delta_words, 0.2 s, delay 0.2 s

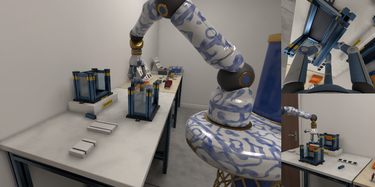R -24 162 828, -1 100 4, -95 -2 31, 27, tips 0 -18 147, 19 12 147, -19 12 147. Base. Camera 355, 0 28 96, 100 -1 0

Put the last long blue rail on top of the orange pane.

R left 2 down 6 near 2 tipnear 1 close 15t500513494i495491497m505490497 B500500500
